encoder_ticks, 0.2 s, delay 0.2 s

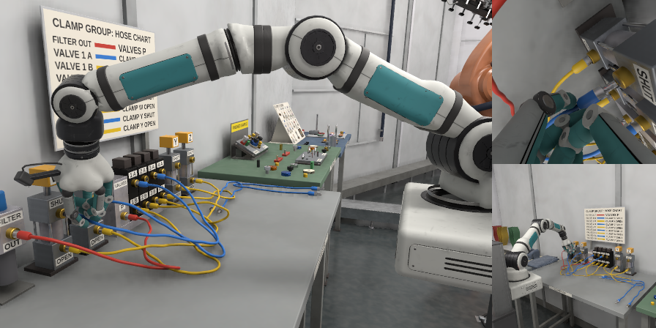R joints -29 55 53 -17 67 116, 740 296 121, 22 -19 -96, 12 -97 22, 15, tips 0 -9 147, -20 6 93, 16 22 147, -6 9 148, 12 4 124. Torso joints 670. Base. Camera 159 806 393, 40 -89 -22, -91 -41 1
1722,2672,2648,1854,2808,3369,15,0,-9,147,-20,6,93,16,22,147,-6,9,148,12,4,124,670,0,0,2048

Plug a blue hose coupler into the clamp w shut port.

1723,2684,2628,1855,2815,3365,1,0,-6,145,-20,6,93,16,22,147,-4,6,146,12,4,124,670,0,0,2048
